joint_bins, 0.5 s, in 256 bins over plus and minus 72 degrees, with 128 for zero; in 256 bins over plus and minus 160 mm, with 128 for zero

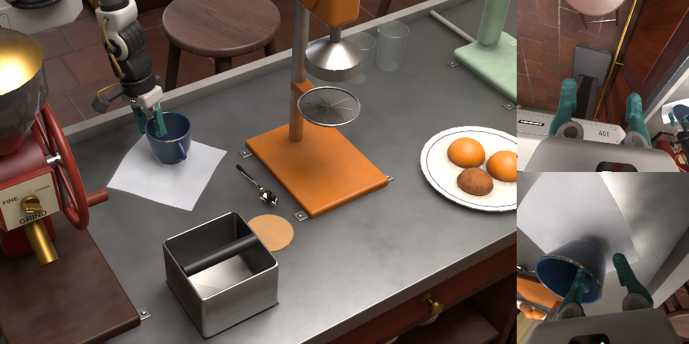R joints 75 34 2 134 -14 -2 -81, 154 -489 912, 9 -22 -97, -35 91 -24, 29. L joints -40 12 2 114 0 54 41, 335 -62 1101, 0 0 -100, 0 -100 0, 72. Torso joints 746. Camera -280 -1599 1905, 38 62 -69, 85 -52 0

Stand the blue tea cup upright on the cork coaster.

129 127 128 128 128 129 128 0 128 128 128 128 128 128 128 255 128
